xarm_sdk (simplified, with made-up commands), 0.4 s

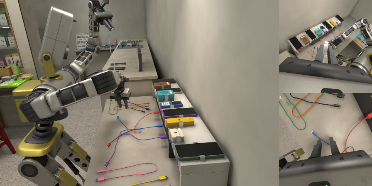R 364 127 106, 10 31 -94, 96 -29 1, 27. L 316 331 534, 51 -57 -65, -75 -67 -1, 15. Base. Camera 472 -953 610, -1 93 -37, 100 -1 -6
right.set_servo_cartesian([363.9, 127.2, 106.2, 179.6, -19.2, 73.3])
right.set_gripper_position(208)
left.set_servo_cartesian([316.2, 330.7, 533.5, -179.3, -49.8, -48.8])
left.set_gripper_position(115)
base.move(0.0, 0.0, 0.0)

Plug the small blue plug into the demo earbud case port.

right.set_servo_cartesian([334.8, 154.0, 83.1, 179.5, -17.2, 90.5])
left.set_servo_cartesian([316.6, 330.5, 533.7, -179.3, -49.8, -48.8])
left.set_gripper_position(0)
base.move(-0.1, 0.0, 0.0)
